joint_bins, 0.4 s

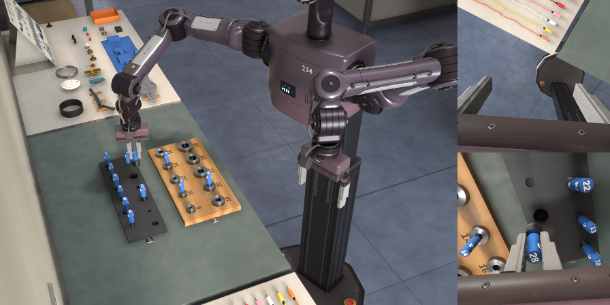R joints 93 72 -114 89 -69 1 52, 449 -452 91, 1 -1 -100, 82 -57 1, 17. L joints 162 47 -147 108 -84 41 130, 429 321 400, 0 0 -100, 0 -100 0, 110. Torso joints 880. Base. Camera 1320 921 1350, -55 -56 -62, -71 70 -1

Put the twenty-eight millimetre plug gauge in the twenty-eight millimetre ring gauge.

126 187 134 192 121 104 130 0 127 127 128 127 129 128 128 255 128 128 128 128
